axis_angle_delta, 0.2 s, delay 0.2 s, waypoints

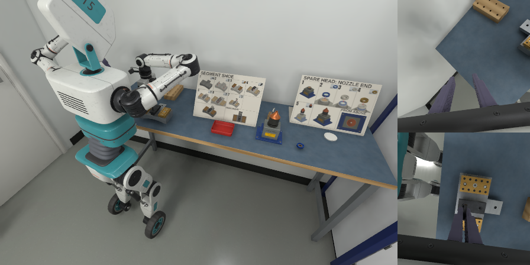R 336 -51 135, 0 0 -100, 99 17 0, 6. L 384 330 285, 42 0 -91, -45 -87 -21, 44. Base. Camera -410 -799 779, 65 36 -67, 48 -88 0

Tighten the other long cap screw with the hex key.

right position: 0.0 0.0 -0.3; rotation: 0.01 -0.01 -1.00 5.8; gripper: 0.0
left position: 0.0 0.0 0.0
base: 0.0 0.0 0.0
